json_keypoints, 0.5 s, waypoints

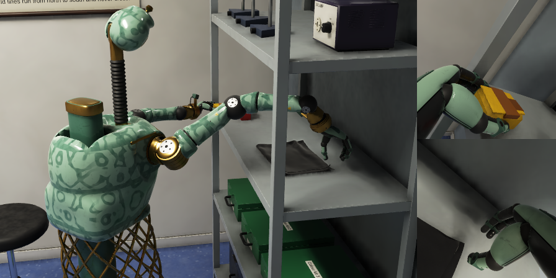R 389 -564 53, 6 5 -100, 63 -77 0, 36, tips 13 15 104, 18 64 105, 3 64 105. L 705 84 20, 70 -69 -17, -70 -71 -1, 44, tips 13 -6 105, 18 -63 105, 4 -63 105. Camera -1054 -1148 665, 76 55 -34, 59 -81 -1
{"right": {"points": [381.4, -569.7, 172.7, 370.6, -542.1, 53.0, 406.4, -585.8, 53.1], "thumb": [12.7, 14.9, 104.4], "index": [17.7, 64.0, 105.0], "middle": [3.4, 63.9, 105.2]}, "left": {"points": [621.3, 166.7, 41.2, 682.7, 60.8, 20.2, 728.1, 106.7, 20.5], "thumb": [12.8, -5.8, 104.8], "index": [17.9, -62.6, 105.1], "middle": [3.5, -63.1, 104.7]}}

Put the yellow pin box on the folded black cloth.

{"right": {"points": [381.3, -569.7, 172.7, 370.6, -542.1, 53.0, 406.4, -586.0, 53.1], "thumb": [12.3, 14.6, 104.4], "middle": [3.4, 64.0, 105.1]}, "left": {"points": [617.1, 169.9, 60.7, 683.8, 69.3, 39.8, 718.6, 104.5, 40.1], "thumb": [13.6, -24.3, 102.9], "index": [16.9, -48.8, 102.4], "middle": [3.6, -55.4, 102.9]}}
